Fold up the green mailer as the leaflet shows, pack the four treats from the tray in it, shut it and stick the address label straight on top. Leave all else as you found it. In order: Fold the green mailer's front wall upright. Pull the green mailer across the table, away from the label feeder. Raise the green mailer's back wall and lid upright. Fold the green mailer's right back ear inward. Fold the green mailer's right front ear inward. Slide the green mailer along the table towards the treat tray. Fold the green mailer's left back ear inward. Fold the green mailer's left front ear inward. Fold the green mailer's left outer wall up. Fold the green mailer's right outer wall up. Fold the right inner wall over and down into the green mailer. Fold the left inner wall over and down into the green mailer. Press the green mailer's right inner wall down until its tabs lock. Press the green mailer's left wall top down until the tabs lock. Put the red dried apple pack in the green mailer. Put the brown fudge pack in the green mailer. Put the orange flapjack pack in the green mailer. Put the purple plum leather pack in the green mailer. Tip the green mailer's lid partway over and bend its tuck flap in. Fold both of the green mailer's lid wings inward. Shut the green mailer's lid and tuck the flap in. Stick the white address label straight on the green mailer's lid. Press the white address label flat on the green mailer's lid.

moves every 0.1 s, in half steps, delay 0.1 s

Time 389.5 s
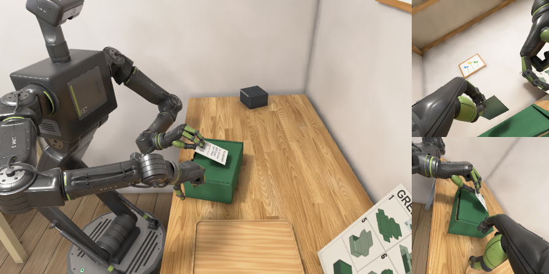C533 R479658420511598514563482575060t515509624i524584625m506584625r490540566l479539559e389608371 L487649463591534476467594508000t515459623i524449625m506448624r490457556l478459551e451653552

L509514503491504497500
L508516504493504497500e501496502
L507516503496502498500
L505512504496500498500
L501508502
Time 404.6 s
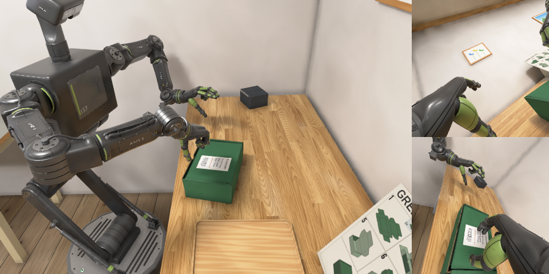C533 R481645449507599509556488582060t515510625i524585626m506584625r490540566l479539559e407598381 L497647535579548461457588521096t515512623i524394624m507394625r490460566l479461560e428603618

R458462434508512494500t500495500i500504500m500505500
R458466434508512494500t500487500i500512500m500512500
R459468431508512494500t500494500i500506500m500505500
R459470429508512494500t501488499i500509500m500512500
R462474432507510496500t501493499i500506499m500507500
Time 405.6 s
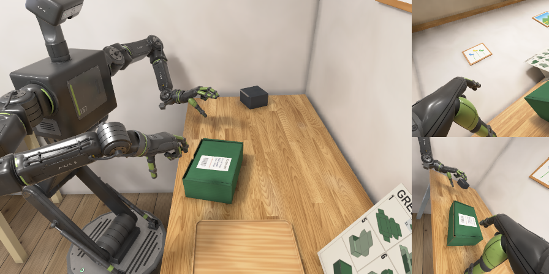C533 R465632420518596519568473568096t515488623i524604625m507606626r490540566l479539559e372598365 L497647535579548461457588521096t515512623i524394624m507394625r490460566l479461560e428603618

hold
hold
hold
hold
hold
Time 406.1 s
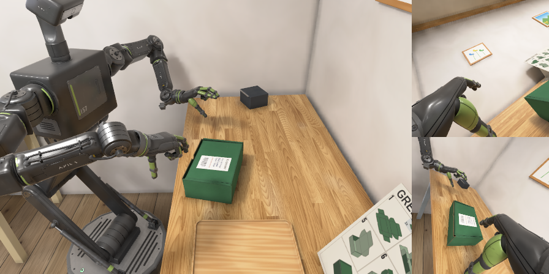C533 R466632420518596519568474568096t515488623i524604625m507606626r490540566l479539559e373598365 L497647535579548461457588521096t515512623i524394624m507394625r490460566l479461560e428603618

hold
hold
hold
hold
hold
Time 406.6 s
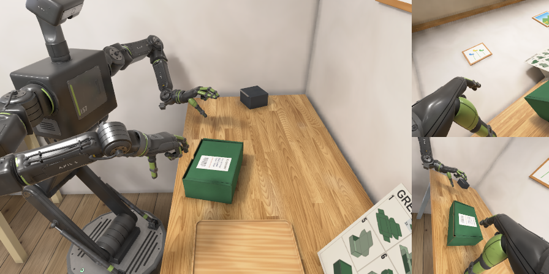C533 R466632420518597519568474568096t515488623i524604625m507606626r490540566l479539559e373598365 L497647535579548461457588521096t515512623i524394624m507394625r490460566l479461560e428603618

done
